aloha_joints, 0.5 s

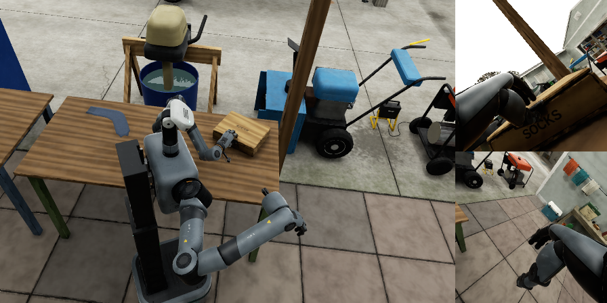R joints 118 139 -97 119 -83 80 -168, 380 -425 402, -8 2 -100, 98 -16 -9, 73, tips 16 2 124, 28 91 125, 6 91 125, -17 91 121. L joints 41 71 -99 105 -29 -95 141, 534 379 84, 62 47 -63, -50 -38 -78, 24, tips 17 -27 123, 25 -67 125, 6 -67 125, -14 -67 121. Torso joints 693. Base. Camera -165 -936 1524, 31 62 -72, 92 -38 7
[0.719, 1.232, -1.731, 1.827, -0.512, -1.658, 2.457, 0.25, 0.017, -0.027, 0.123, 0.025, -0.067, 0.125, 0.006, -0.067, 0.125, -0.014, -0.067, 0.121, 2.053, 2.434, -1.695, 2.082, -1.452, 1.394, -2.928, 0.76, 0.016, 0.002, 0.124, 0.028, 0.091, 0.125, 0.006, 0.091, 0.125, -0.017, 0.091, 0.121, 0.693, 0.000, 0.000, 0.000]

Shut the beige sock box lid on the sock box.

[0.710, 1.211, -1.732, 1.804, -0.515, -1.659, 2.463, 0.25, 0.017, -0.026, 0.123, 0.025, -0.067, 0.125, 0.006, -0.067, 0.125, -0.015, -0.068, 0.121, 2.053, 2.434, -1.695, 2.082, -1.453, 1.394, -2.928, 0.76, 0.016, 0.002, 0.124, 0.027, 0.091, 0.125, 0.006, 0.091, 0.125, -0.016, 0.091, 0.121, 0.693, 0.000, 0.000, 0.000]
